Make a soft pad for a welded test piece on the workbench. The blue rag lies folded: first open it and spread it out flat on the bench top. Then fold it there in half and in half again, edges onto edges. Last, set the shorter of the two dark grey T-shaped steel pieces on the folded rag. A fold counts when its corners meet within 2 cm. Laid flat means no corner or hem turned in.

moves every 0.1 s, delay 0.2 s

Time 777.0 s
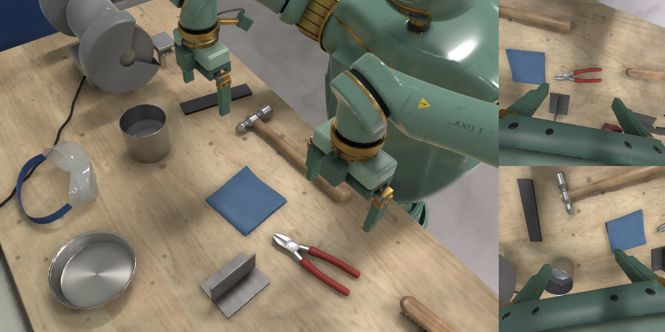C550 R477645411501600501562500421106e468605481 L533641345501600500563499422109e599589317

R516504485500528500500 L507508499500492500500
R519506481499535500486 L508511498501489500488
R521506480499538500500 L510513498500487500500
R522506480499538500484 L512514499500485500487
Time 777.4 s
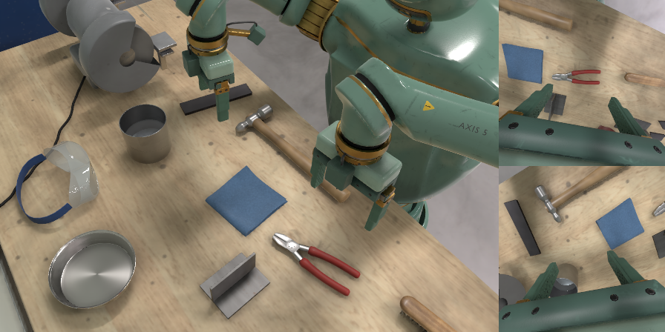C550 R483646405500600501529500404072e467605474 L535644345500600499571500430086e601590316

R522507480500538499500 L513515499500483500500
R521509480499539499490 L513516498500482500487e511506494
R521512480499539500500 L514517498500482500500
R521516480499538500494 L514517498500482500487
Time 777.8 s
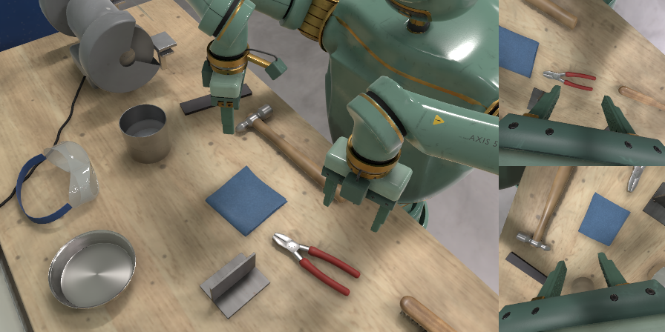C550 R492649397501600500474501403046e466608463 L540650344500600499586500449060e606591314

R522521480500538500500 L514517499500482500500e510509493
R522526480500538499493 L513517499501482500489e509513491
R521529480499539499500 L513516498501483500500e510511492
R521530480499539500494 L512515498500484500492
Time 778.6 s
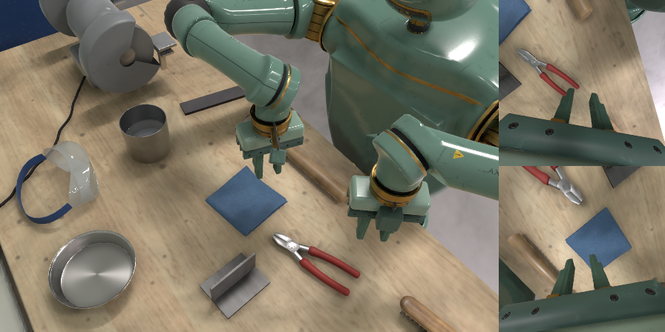C550 R509670380500600500402500480024e468624439 L550664343500600500600500493024e614597310

R506509495500512499500
R503503499499504500500 L501500501
hold
hold
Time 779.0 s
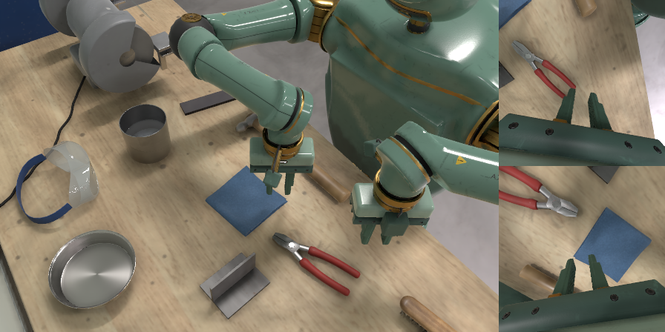C550 R513675377500600500400500501024e470628435 L551665343500600500600500499024e614597310

hold
hold
R499508502
R497518504
R496522504
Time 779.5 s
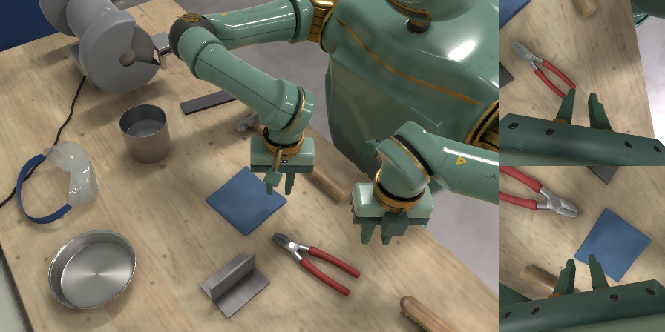C550 R513675376500600499400500501024e469629435 L551665343500600500600500499024e614597310

R497520504
R499512503
L501499500
R500500500
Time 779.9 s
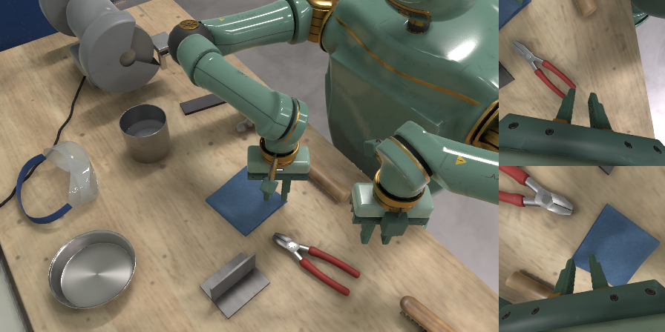C550 R511684378500600500400500501024e468634437 L551665343500600500600500498024e614597310

hold
hold
R500501500
R500503500
R501504501
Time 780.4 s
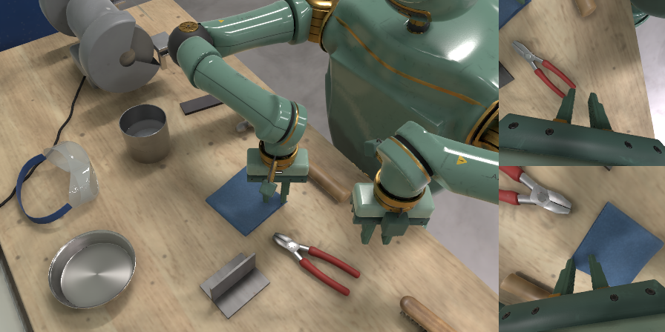C550 R511685378500600499400500501024e468634437 L551665343500600500600500498024e615597310

R501505501
R500505501
R500504500e500507499
R500499500e500500500
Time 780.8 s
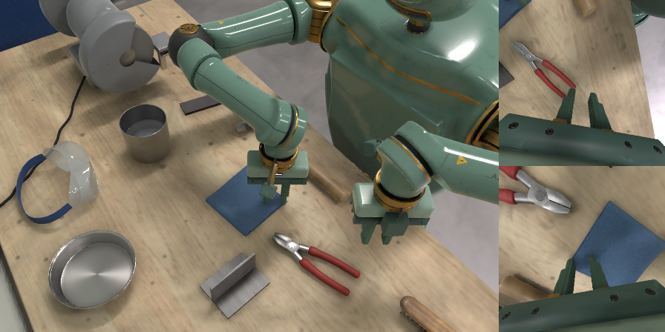C550 R511686378500600499400500501024e468635437 L551665343500600500600500498024e615597310

hold
hold
hold
hold
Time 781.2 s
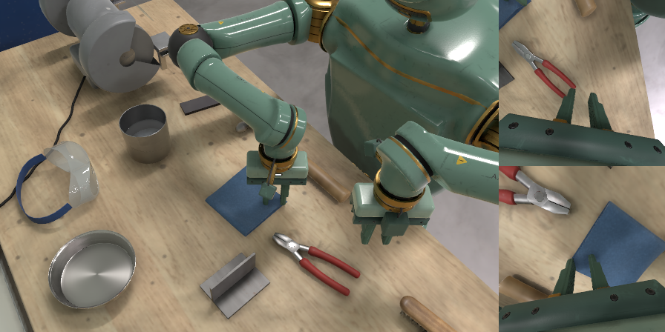C550 R511686378500600500400500501024e468635437 L551665343500600500600500498024e614597310

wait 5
R500500501500500500490
R500500501500500500490
hold
R501500500
R501500500500500500495
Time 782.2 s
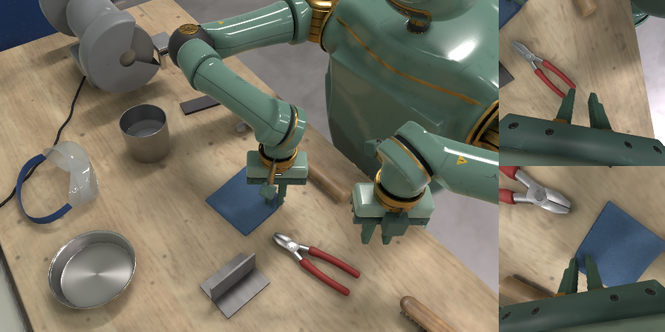C550 R511686378500600499400500501014e468635437 L551665343500600500600500498024e615597310

hold
R500500500500500500497
hold
R500500501500500500506
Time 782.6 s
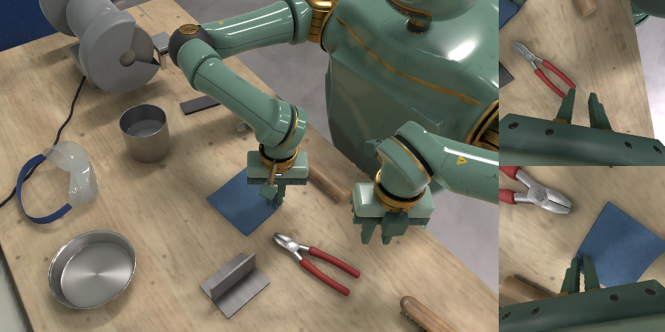C550 R511686378500600500400500501003e468635437 L551665343500600500600500498024e615597310

hold
hold
hold
R501500500500500500495
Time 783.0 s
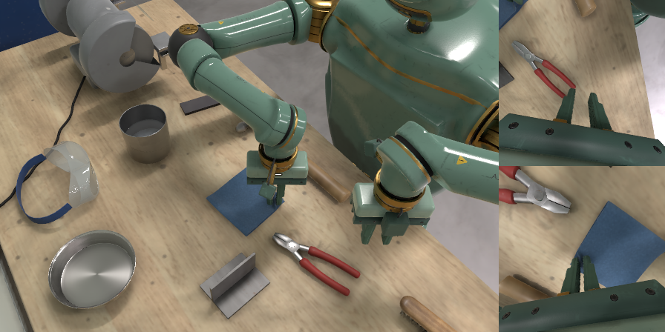C550 R511686378500600500400500501007e468635437 L551665343500600500600500498024e615597310

hold
hold
hold
hold
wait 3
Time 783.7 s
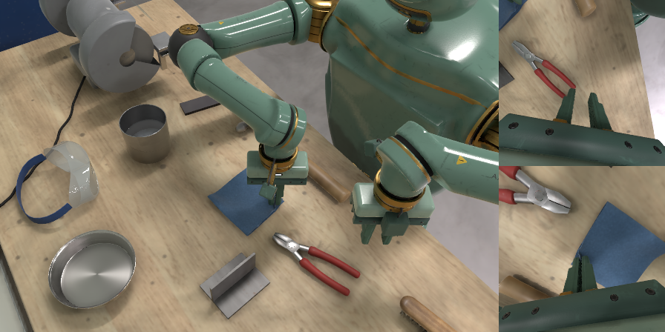C550 R511686378500600500400500501002e468635437 L551665343500600500600500498024e615597310

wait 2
R494494501499500497500 L493501508
R488488501498500494500 L483504516
R480480501496500489500 L472506525
R474476501495500486500 L466508530
R469478501494500485500 L463509534
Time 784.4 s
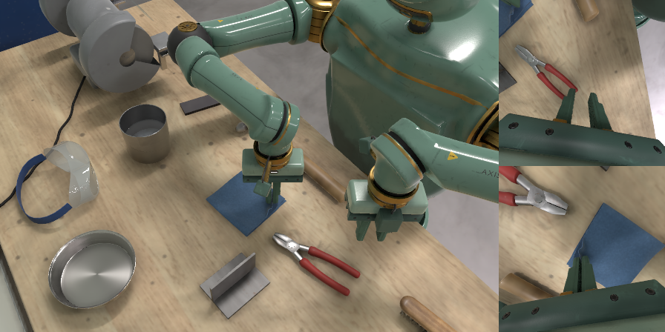C550 R508683378506600498400506501002e465635442 L547666347500600500600500498024e605595312

R467485501494500484500 L462509535
R465494501494500484500 L461509536
R466501501494500485500 L461509535
R473504501495500488500 L462509534
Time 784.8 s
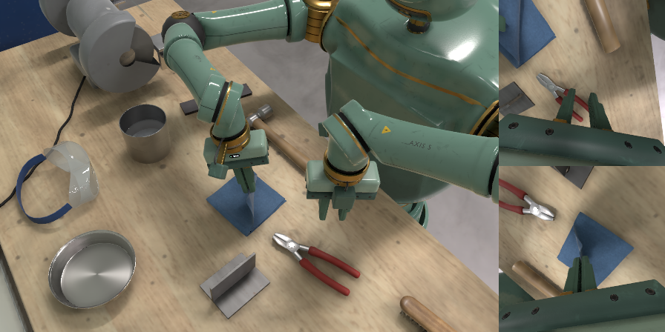C550 R495675378529595489404529499002e462638454 L531670361500600499600500499024e583592321

R481504501497500491500 L464508533
R490502501 L471506527
R497500500499500499500 L479504520501499501500
L490502510
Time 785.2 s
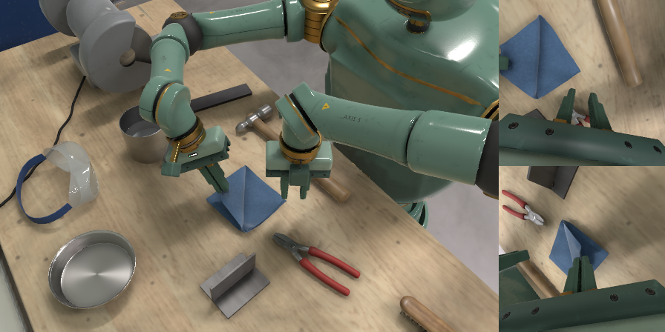C550 R484677378544588484410544497002e461642458 L515674374500600499600500498024e566594332

hold
L500500500
hold
hold
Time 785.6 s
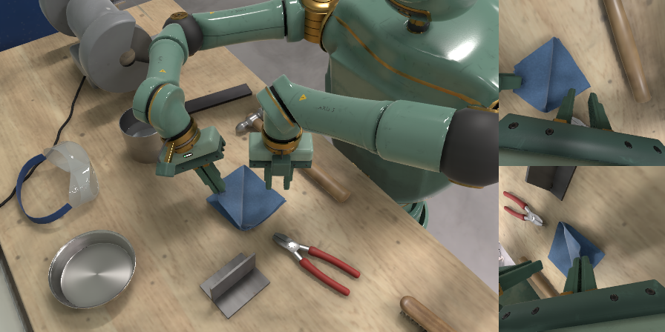C550 R484677378544588483410544497002e461642459 L511675378500600500600500499024e564595334

hold
L501499500
R501499500 L501498500
hold
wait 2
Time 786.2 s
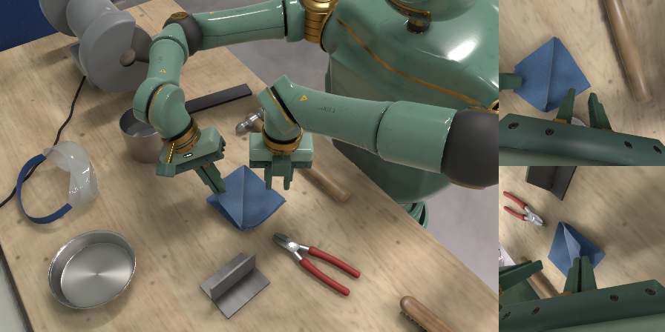C550 R484677378544588483410544497002e461642459 L512675378500600500600500499024e564595334

L499510501
L499520502
L498525502
L499522502
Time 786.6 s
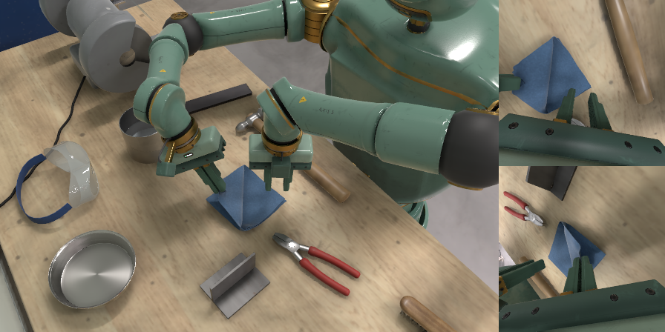C550 R484676378544588483410544497002e461642459 L511679378500600500600500499024e562597334

L500513501
hold
L500500500
hold
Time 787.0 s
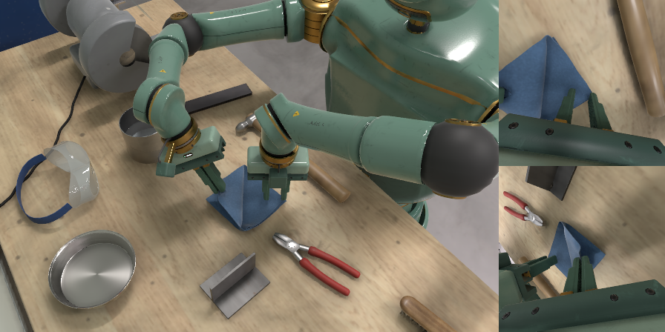C550 R484676378544588483410544497002e461642459 L511685379500600500600500499024e560600334

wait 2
L501500500
L501502500
L500504500
L500504501
L501504501
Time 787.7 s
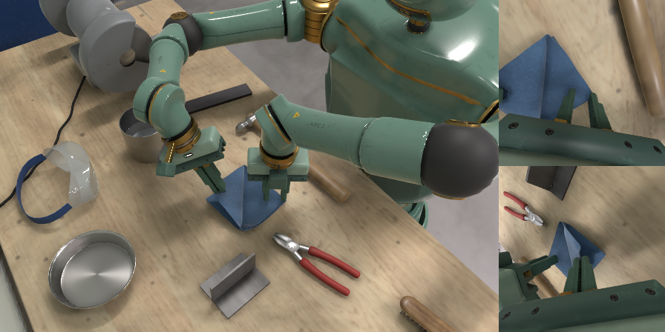C550 R484676378544588483410544497002e461642459 L511686379500600500600500499024e559601334

L501504500
L501504500
L501499500
hold
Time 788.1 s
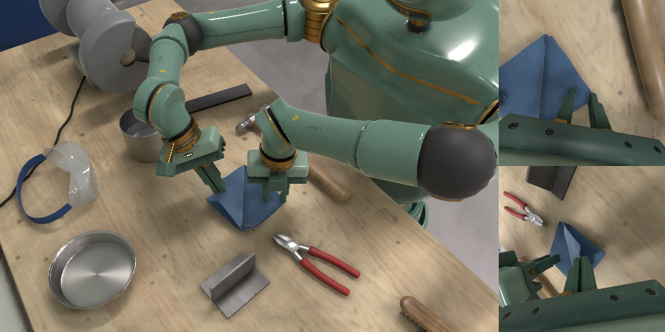C550 R484676378544588483410544497002e461642459 L511687379500600500600500499024e559601334

L500500500
hold
hold
hold
hold
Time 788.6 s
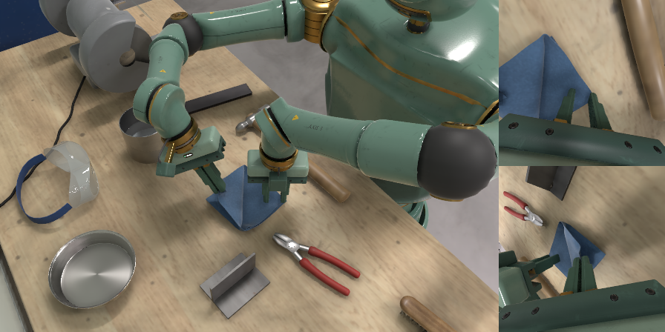C550 R484676378544588483410544497002e461642459 L511687379500600500600500499024e559601334

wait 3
L500500500500500500490
L500500500500500500490
hold
hold
L501500500499500500495
hold
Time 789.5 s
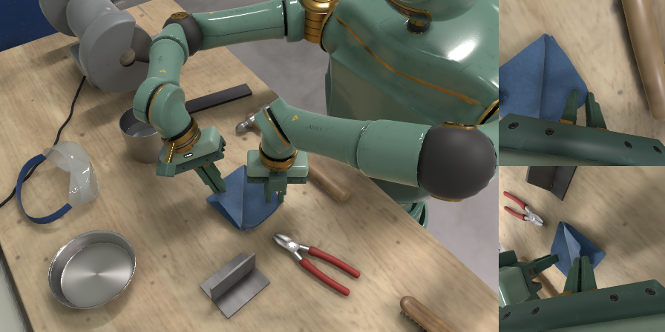C550 R484676378544588483410544497002e461642459 L511687379500600500600500499014e559601334

hold
L500500501
hold
hold
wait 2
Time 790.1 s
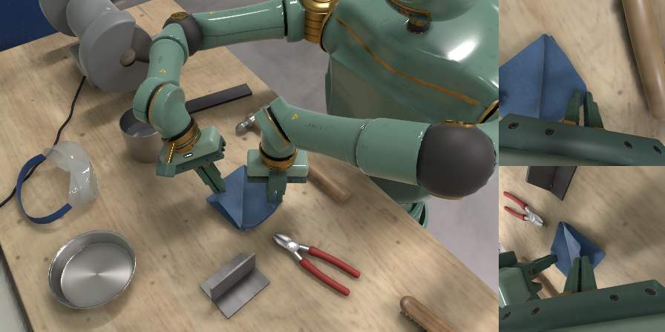C550 R484676378544588483410544497002e461642459 L511687379500600500600500499008e559601334

hold
hold
hold
hold
hold
hold
hold
hold
hold
hold
hold
hold
hold
hold
hold
hold
hold
hold
hold
hold
hold
hold
hold
hold
hold
hold
hold
hold
hold
hold
hold
hold
hold
hold
hold
hold
hold
hold
hold
hold
hold
hold
L500500500500500500495
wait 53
L501491500500500500509
L501483500500500500524
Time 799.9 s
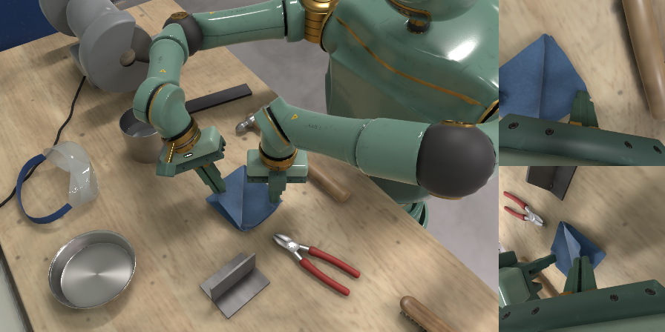C550 R484676378544588483410544497002e461642459 L511687379500600500600500499000e559601334

L501480501
L500482500
L500489500
hold
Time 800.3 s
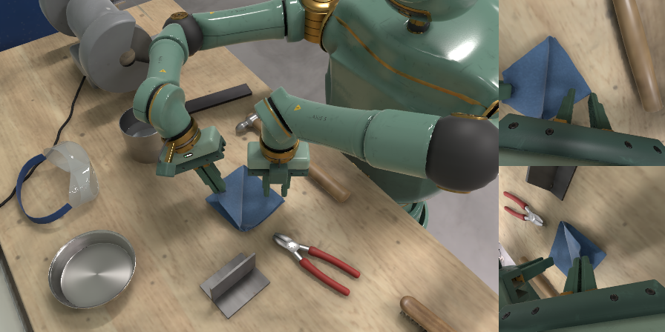C550 R484676378544588483410544497002e461642459 L511680379500600500600500499024e561597335

hold
L499507501
L499514501
L498516500
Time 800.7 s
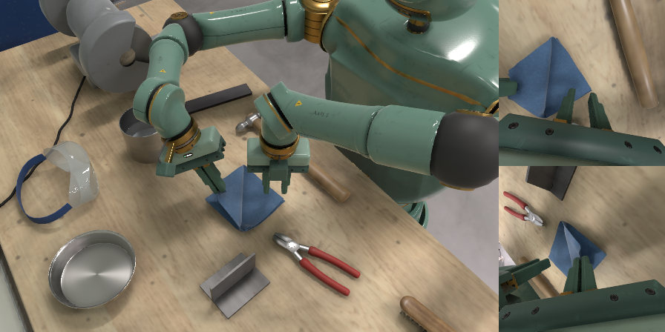C550 R484676378544588483410544497002e461642459 L510680379500600500600500499024e561597335

L498514500
L499509500
hold
hold
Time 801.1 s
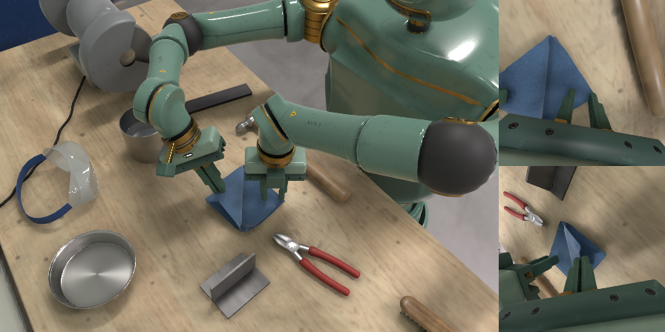C550 R484677378544588483410544497002e461642459 L510686379500600500600500499024e559601335

hold
L500500501
L500502501
L501504500
L501504500
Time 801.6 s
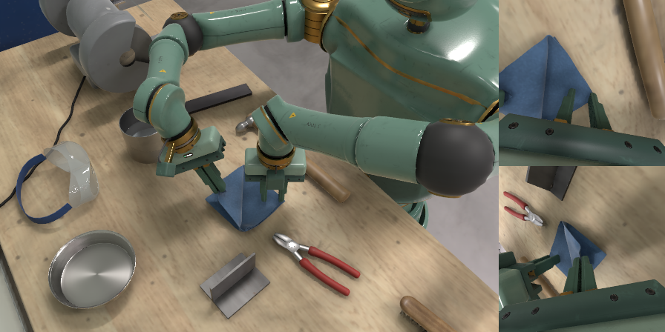C550 R484676378544588483410544497002e461642459 L510686379500600500600500499024e558601335

L501504500
L501499500
L501499500
hold
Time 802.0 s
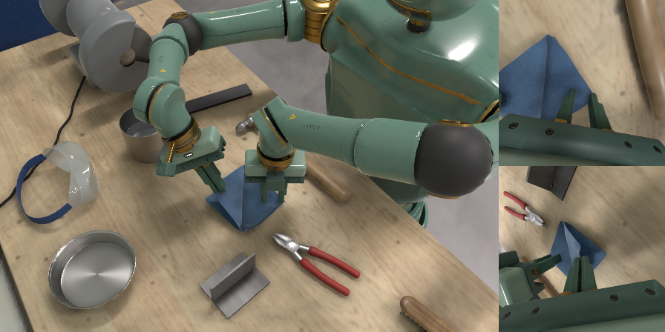C550 R484676378544588483410544497002e461642459 L510687379500600500600500499024e558601335

hold
hold
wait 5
L500501500500500500490
L500501500500500500490
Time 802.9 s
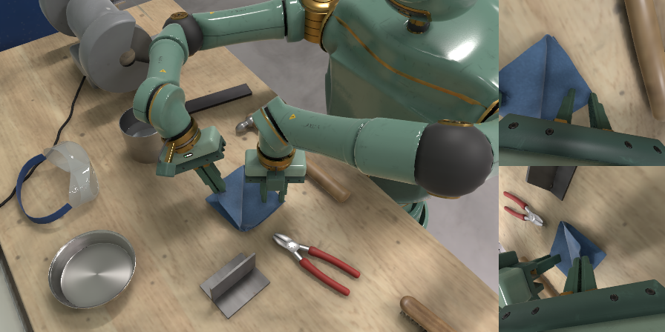C550 R484676378544588483410544497002e461642459 L510687379500600500600500499024e558601335

L500500501
hold
L501500500500500500495
L501500500
hold
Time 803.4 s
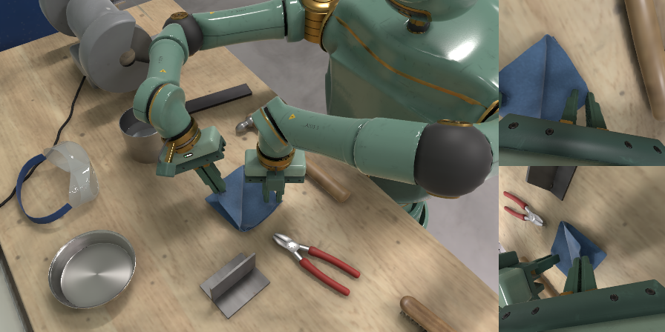C550 R484677378544588483410544497002e461642459 L510687379500600500600500499012e558601335

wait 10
L500501500
hold
L500500500
L500500500500500500495
hold
hold
